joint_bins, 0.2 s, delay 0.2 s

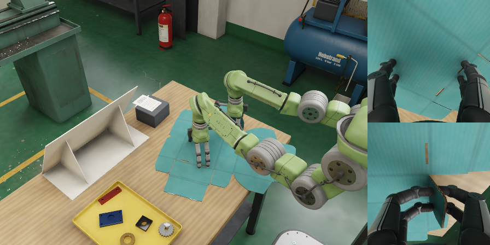R joints -13 14 67 20 50 -136 131, 562 -96 26, -10 -4 -99, 37 -93 0, 0, tips 18 1 122, 18 17 127, -18 18 127, -18 2 125. L joints -9 19 54 29 45 -128 17, 608 115 15, 0 0 -100, -79 61 0, 126, tips 19 74 147, 18 -74 146, -18 -74 146, -18 74 147. Torso joints 645. Base. Camera 74 871 1018, 47 -57 -67, -77 -63 0

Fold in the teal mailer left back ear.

128 127 129 128 128 128 128 0 128 128 128 128 128 128 128 128 128 128 128 128 131 119 145 127 136 119 143 255 128 128 128 128 128 128 128 128 128 128 128 128 128 128 128 128
